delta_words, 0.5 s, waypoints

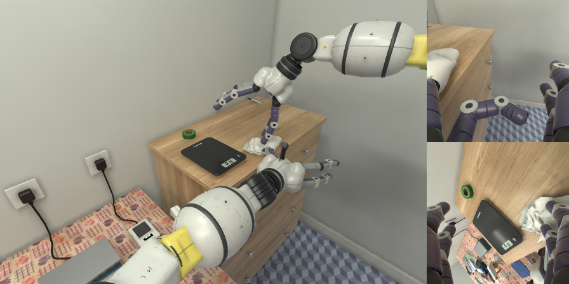R 111 418 847, -56 82 12, 80 58 -18, 202, tips 30 -117 235, 29 117 235, -29 117 234, -29 -117 235. L 321 543 737, 62 22 75, 78 -5 -63, 202, tips 29 125 233, 29 -117 235, -29 35 156, -29 117 235. Camera 1485, -1 52 85, 100 2 0

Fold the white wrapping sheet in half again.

R right 3 down 12 away 20 tipnear 11 cw 2 tipleft 4t500500500i500500500m500500500r500500500 L down 2 tipaway 0t500500500i500500500m500500501r500500500
